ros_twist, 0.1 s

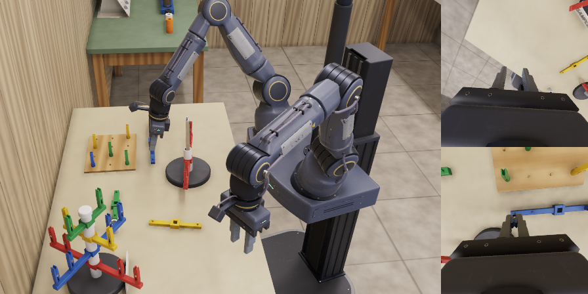R 493 -255 75, 20 -5 -98, -25 -97 0, 12. L 468 438 271, 0 0 -100, 31 -95 0, 34. Base. Camera 818 1098 1071, -32 -74 -59, -92 38 3

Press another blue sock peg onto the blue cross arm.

right_twist: {linear: {x: 0.001, y: -0.003, z: -0.022}, angular: {x: 0.00, y: 0.00, z: 0.00}}
right_gripper: {position: 0.000}
left_twist: {linear: {x: 0.000, y: 0.000, z: 0.000}, angular: {x: 0.00, y: 0.00, z: 0.00}}
left_gripper: {position: 0.034}
cmd_vel: {linear: {x: 0.000, y: 0.000}, angular: {z: 0.00}}
